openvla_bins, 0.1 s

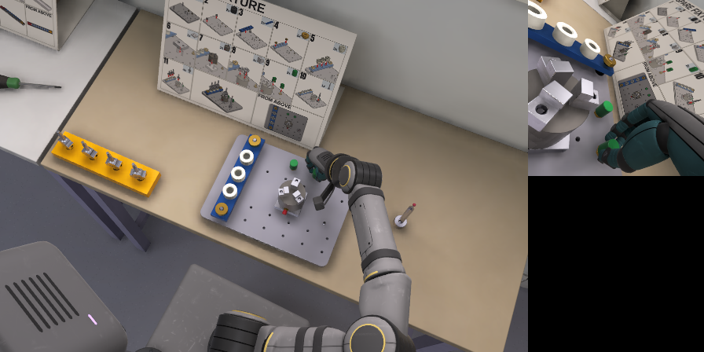R 116 -6 1172, -1 38 93, -45 -83 34, 11, tips 13 29 105, 17 52 106, 3 52 105. Base. Camera 1126, 1 -38 -93

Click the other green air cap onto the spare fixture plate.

128 129 130 128 128 128 0 128 128 128 128 128 128 128 128 128 128 128 128
